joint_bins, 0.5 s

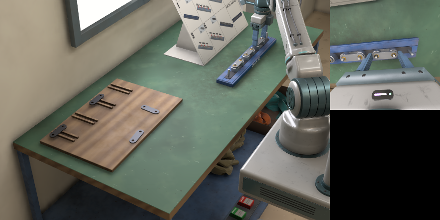R joints 51 58 -10 57 9 65 -59, 445 -557 57, 1 0 -100, -2 -100 0, 74. Torso joints 493. Base. Camera -254 1257 1058, 44 -69 -58, -85 -53 -2

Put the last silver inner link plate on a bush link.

128 129 128 128 128 128 128 204 128 128 128 128
